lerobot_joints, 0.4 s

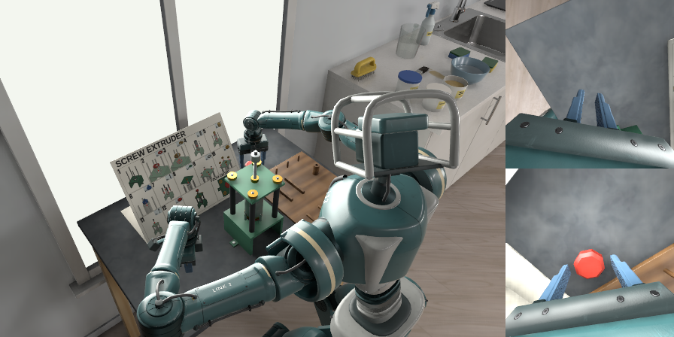R joints 88 7 -116 36 111 -73 51, 629 -139 13, 1 0 -100, -42 -91 0, 74. L joints 115 79 -123 124 -92 80 101, 352 340 84, 1 0 -100, 84 -54 1, 22. Torso joints 356. Base. Camera -268 654 1090, 55 -49 -68, -65 -76 2
{"right_j1.pos": 88.0, "right_j2.pos": 6.9, "right_j3.pos": -116.3, "right_j4.pos": 35.8, "right_j5.pos": 110.5, "right_j6.pos": -73.0, "right_j7.pos": 51.3, "right_grip.pos": 67, "left_j1.pos": 115.0, "left_j2.pos": 79.4, "left_j3.pos": -122.9, "left_j4.pos": 124.3, "left_j5.pos": -91.5, "left_j6.pos": 80.0, "left_j7.pos": 100.9, "left_grip.pos": 20, "t1.pos": 355.7, "forward.pos": 0.0, "left.pos": 0.0, "turn_left.pos": 0.0}

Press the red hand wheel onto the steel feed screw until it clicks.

{"right_j1.pos": 86.9, "right_j2.pos": 6.5, "right_j3.pos": -116.1, "right_j4.pos": 35.0, "right_j5.pos": 110.1, "right_j6.pos": -72.3, "right_j7.pos": 51.1, "right_grip.pos": 67, "left_j1.pos": 115.0, "left_j2.pos": 79.4, "left_j3.pos": -122.9, "left_j4.pos": 124.3, "left_j5.pos": -91.5, "left_j6.pos": 80.0, "left_j7.pos": 100.9, "left_grip.pos": 20, "t1.pos": 355.7, "forward.pos": 0.0, "left.pos": 0.2, "turn_left.pos": 0.0}
